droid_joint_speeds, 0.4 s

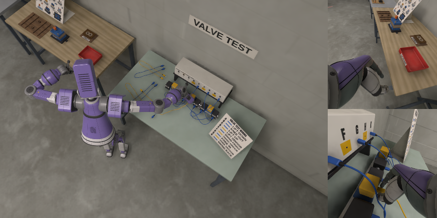R joints 48 81 -48 53 60 -64 111, 322 -767 109, 29 -3 -96, -55 -82 -14, 9, tips 15 30 124, 17 64 125, 7 44 72, -10 40 64. L joints 47 85 -29 132 64 -76 127, 420 299 243, 30 -54 -79, -38 -82 42, 13, tips 15 -27 124, 15 -67 125, 7 -43 74, -10 -40 66. Torso joints 493. Base. Camera -732 -589 2198, 41 2 -91, 11 -99 2

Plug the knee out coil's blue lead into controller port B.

[-0.30, 0.70, -0.14, 0.99, 0.40, 0.24, 0.28, 0.84, 0.000, 0.001, -0.001, -0.002, 0.001, 0.000, 0.000, -0.004, 0.005, 0.000, 0.000, 0.000, 0.00, -0.01, 0.00, -0.01, 0.00, -0.01, 0.00, 0.86, 0.000, 0.000, 0.000, 0.000, 0.000, 0.000, 0.000, 0.000, 0.000, 0.000, 0.000, 0.000, 0.000, 0.000, 0.000, 0.000]
